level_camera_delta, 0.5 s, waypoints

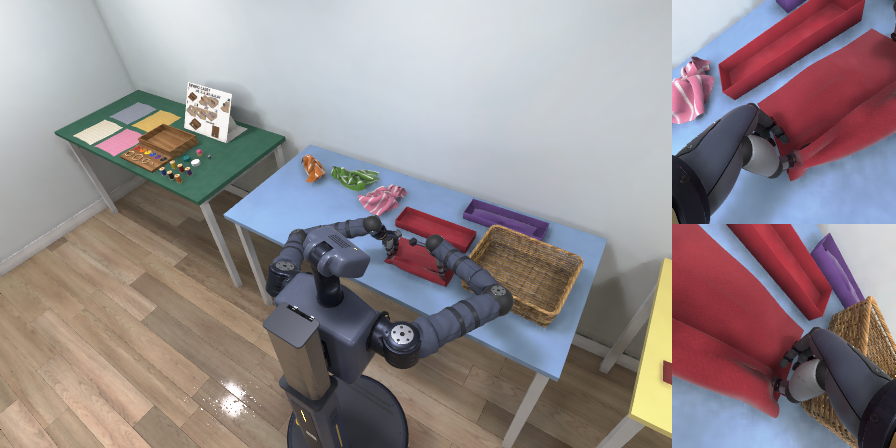R 303 1310 1064, 4 97 -24, 57 17 80, 7, tips 15 31 124, 15 63 125, 6 44 74, -10 40 66, -22 39 60. L 108 1312 1178, 4 97 -24, -57 -17 -80, 7, tips 15 -31 124, 16 -63 125, 6 -44 74, -10 -41 66, -21 -39 60. Base. Camera 1336, -7 69 72, 99 10 0

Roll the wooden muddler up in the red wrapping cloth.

R521465538513493491501t500500500i500501500m500500500r500500500l500500500 L528465545513494491499t500500500i500500500m500500500r500500500l500500500 B500500500
